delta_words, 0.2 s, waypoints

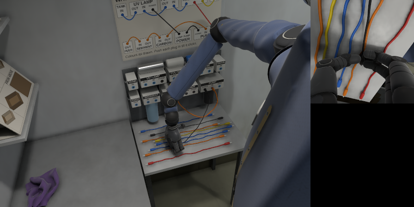R 5 1152 1046, 0 100 0, 52 0 -86, 5, tips 0 -15 159, 15 12 160, -15 13 160. Base. Camera 1883, -6 61 79, 100 9 0

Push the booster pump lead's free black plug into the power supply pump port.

R right 0 close 5t500507496i500494497m500494497 B500500500
